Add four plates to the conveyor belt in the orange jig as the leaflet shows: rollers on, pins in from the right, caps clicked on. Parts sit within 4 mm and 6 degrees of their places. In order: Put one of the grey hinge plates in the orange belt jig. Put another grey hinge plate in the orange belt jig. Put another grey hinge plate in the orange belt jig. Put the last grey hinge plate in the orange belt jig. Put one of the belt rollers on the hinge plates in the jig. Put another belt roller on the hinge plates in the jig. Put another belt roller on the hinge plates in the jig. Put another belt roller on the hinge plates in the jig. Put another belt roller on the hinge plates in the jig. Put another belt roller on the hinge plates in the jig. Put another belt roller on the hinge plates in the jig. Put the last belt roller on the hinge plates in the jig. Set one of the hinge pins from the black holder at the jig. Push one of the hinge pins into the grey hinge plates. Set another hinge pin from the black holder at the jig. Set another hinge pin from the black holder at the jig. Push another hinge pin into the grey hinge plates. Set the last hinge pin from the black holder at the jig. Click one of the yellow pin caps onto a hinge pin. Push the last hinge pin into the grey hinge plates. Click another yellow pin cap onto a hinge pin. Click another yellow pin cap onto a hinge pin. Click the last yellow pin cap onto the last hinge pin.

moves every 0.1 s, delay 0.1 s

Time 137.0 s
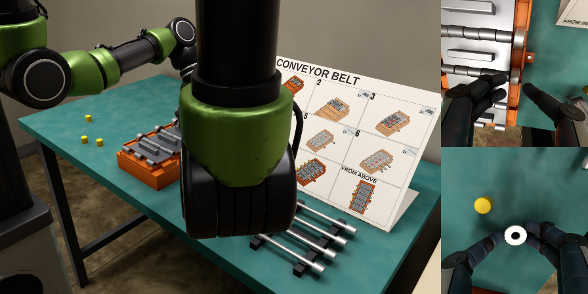C530 R496630419499600495479495402028t500477646i512522646m488522647e502550322 L483608459493600507574510434021t500520645i512481646m488482646e419550401

Rt500514495i500489497m500488497
hold
Rt500512496
hold
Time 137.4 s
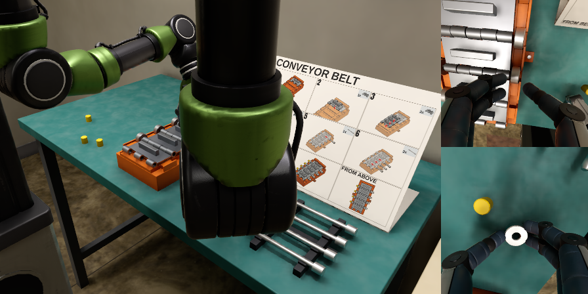C530 R496631419499600495479495402024t500480644i512520646m488521646e501550322 L483606459493600507574510434022t500520646i512481646m488481647e419550401

hold
R500492499
R500483499500501501500 L499499499
R501471503504503505500
R503462508508507511500 L499498499
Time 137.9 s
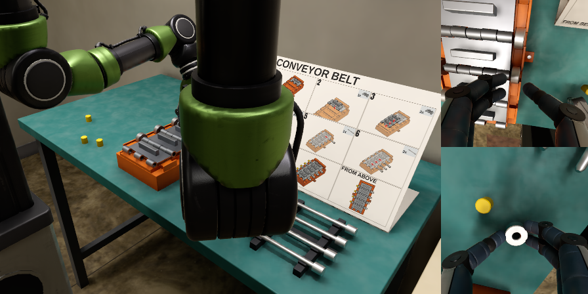C530 R496628419498600495479495402024t500480644i512521646m488521646e502550321 L483606459493600507574510434022t500520646i512481646m488481647e419550401

R505452519515513521500 L500493498497500496500
R507445529522518529500 L501485496493500490500t500501500i500499500m500499500
R508442536526520534500 L504470490486501480500
R508443538526520534500 L509457482479503470500i500498500m500498500
